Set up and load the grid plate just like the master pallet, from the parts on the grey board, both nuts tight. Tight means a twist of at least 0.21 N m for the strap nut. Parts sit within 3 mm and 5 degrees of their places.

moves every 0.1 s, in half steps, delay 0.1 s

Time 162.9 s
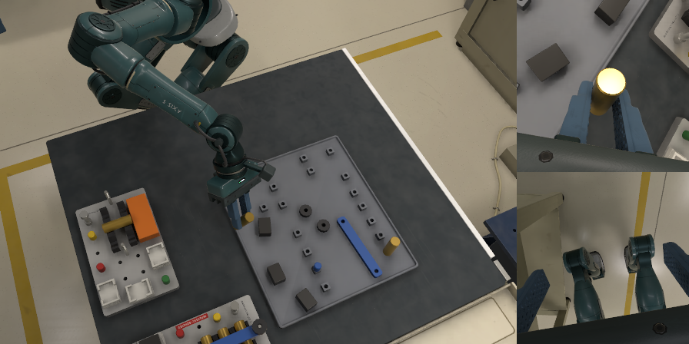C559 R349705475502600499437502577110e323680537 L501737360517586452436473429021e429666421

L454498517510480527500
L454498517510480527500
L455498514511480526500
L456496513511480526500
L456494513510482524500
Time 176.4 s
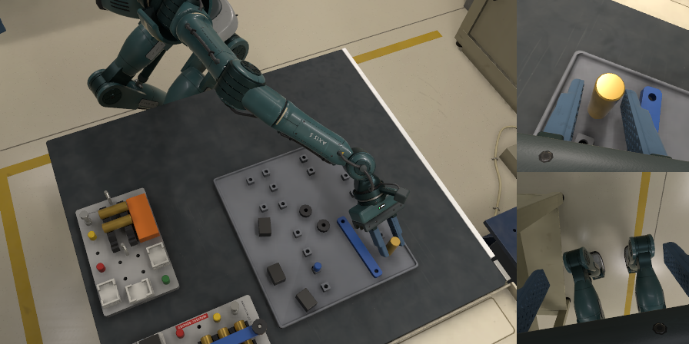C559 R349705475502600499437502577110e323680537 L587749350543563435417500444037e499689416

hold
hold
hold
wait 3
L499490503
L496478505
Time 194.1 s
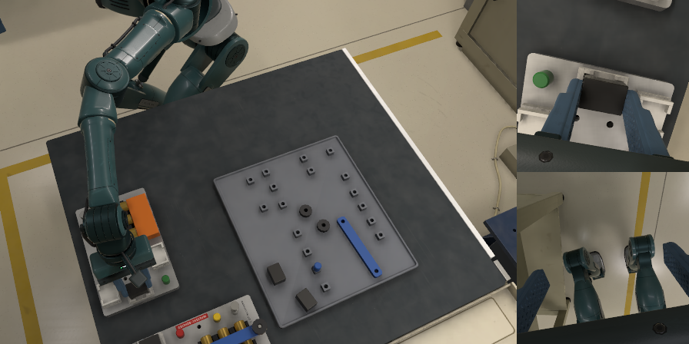C559 R349705475502600499437502577110e323680538 L448747326511596475409500459039e431688413

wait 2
L500500500
L501502502500502500500
L501504502
L500504500
L500506500
L502506499
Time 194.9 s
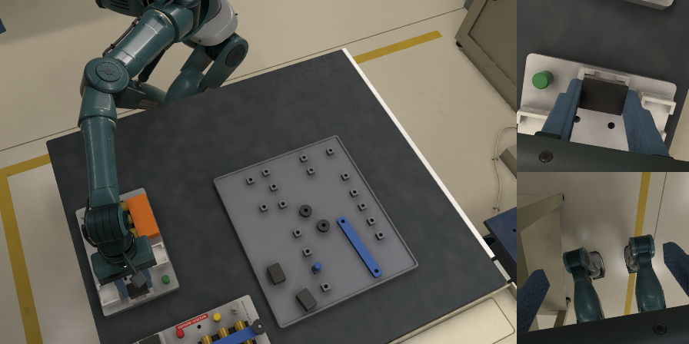C559 R349705475502600499437502577110e323680538 L448748326511596475408500460039e430688413

L500506500
L500504500
L500502500
hold
hold
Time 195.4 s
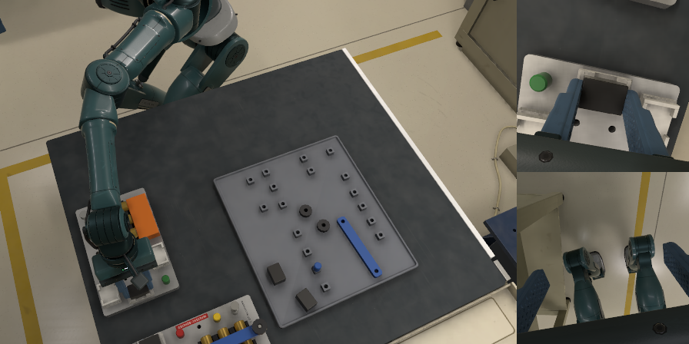C559 R349705475502600499437502577110e323680538 L449749326511596475408499460039e430689413

hold
hold
hold
hold
L500500500500500500514
L500500500500500500506
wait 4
L498492501
L498480501
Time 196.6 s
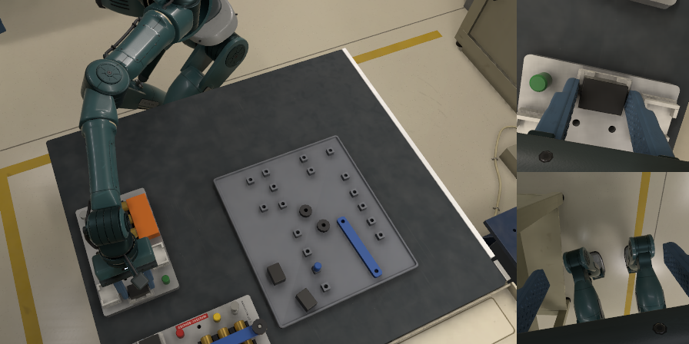C559 R349705475502600499437502577110e323680538 L449749326511596475408499460045e430689413

L500466500
L507458500
L528456504
L549464507499500498500
L565478509e511468503
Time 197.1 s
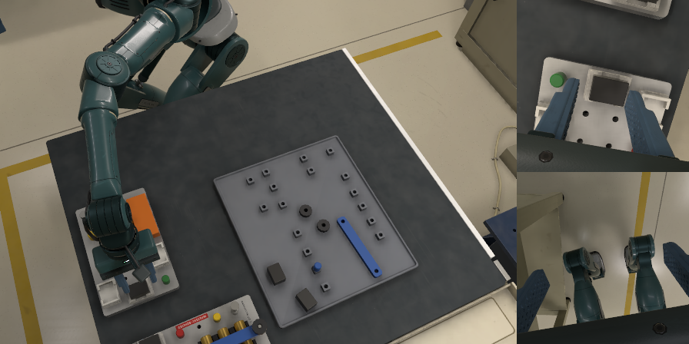C559 R349705475502600499437502577110e323680538 L452739327511596474408500460045e431684413

L570492510497500499500
L575498510496500498500
L575500510496500498500
L575500510
L575502507497500499500
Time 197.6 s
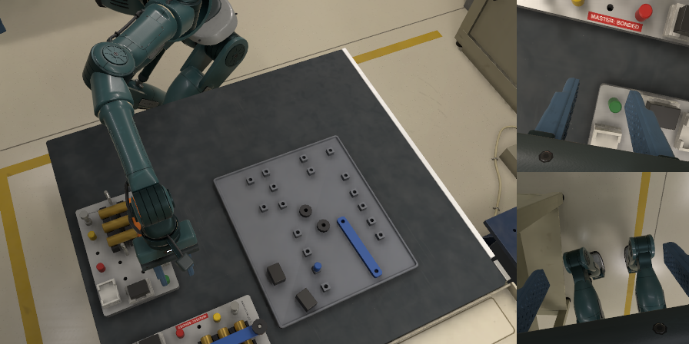C559 R349705475502600499437502577110e323680538 L472737330512595472408500460045e435678413

L574500505496500498500
L575500507
L576498509497498499500
L577500511497498499500
L575498510496500498500
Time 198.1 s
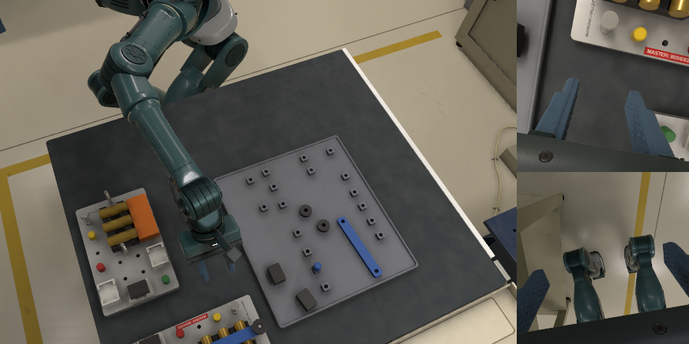C559 R349705475502600499437502577110e323680538 L493737333513594469409499460045e444675411

L572498509
L571500508497500499500
L573502507496500498500
L573506507
L566512508497500499500
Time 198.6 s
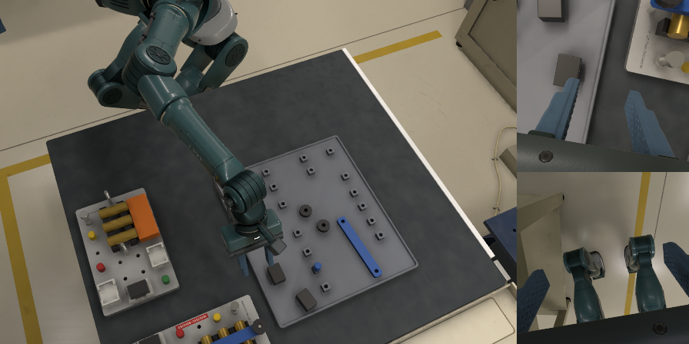C559 R349705475502600499437502577110e323680538 L513737335514593467408500460045e455674410

L546526506
L528536504
L512534500499500498500
L504524500
hold
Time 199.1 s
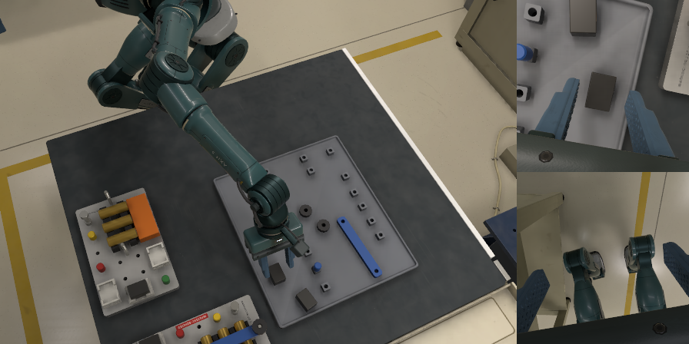C559 R349705475502600499437502577110e323680538 L522745336515593466408500460045e463678408

hold
L498500501
hold
L500500500500500500494
L500502500
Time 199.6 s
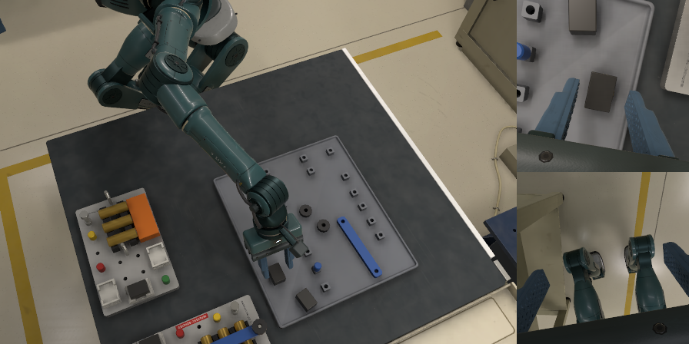C559 R349705475502600499437502577110e323679538 L522746337515593466409500460045e463678408

L501506502
L501512502
L500514500
L500520500500498500500
L499522498
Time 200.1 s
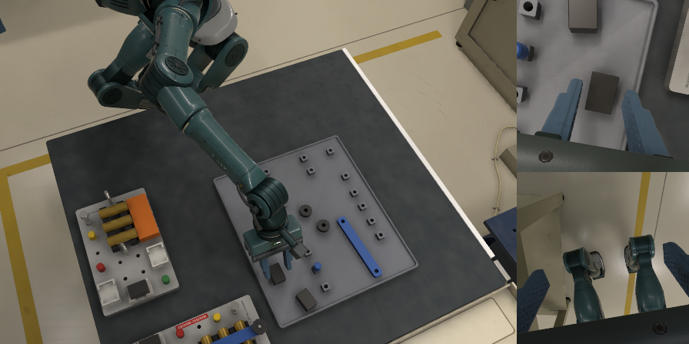C559 R349705475502600499437502577110e323679538 L522748337515593466409500460039e463679408

L500522500
L500518500
L502512499
L502508499
L500504500
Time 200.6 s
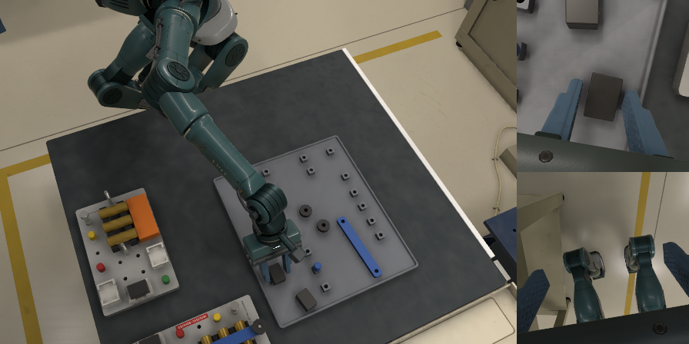C559 R349705475502600499437502577110e323679538 L522753336515593466409500459039e464682407

hold
hold
L500500500500500500461
hold
hold
hold
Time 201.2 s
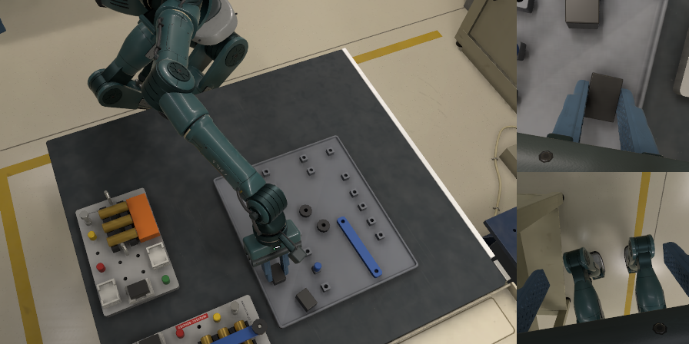C559 R349705475502600499437502577110e323679538 L522753336515593466409500459028e464682407

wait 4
L500490500
L498480501
L498464501
L496450500
L487438499
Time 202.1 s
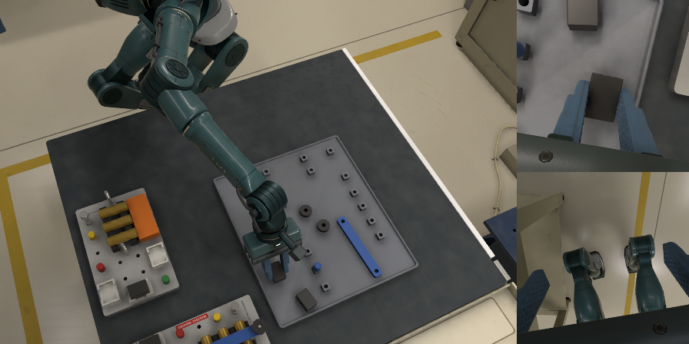C559 R349705475502600499437502577110e323679538 L522749337515593466409500459027e463680408

L473434495
L451454493
L431478491
L421494491e450492510
L421500491
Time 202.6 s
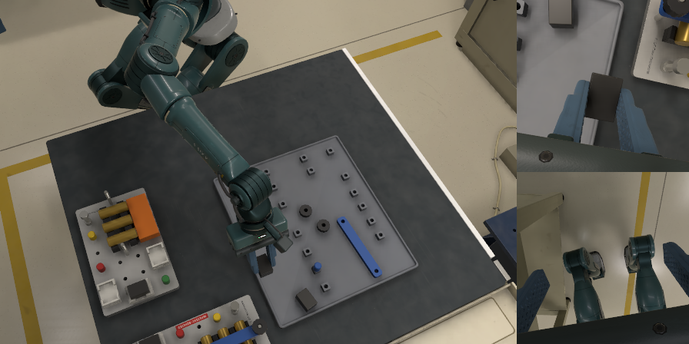C559 R349705475502600499437502577110e323679538 L512737335515593466409500459027e455674410

L421502491
L419502492
L418502490
L421500490
L424500491
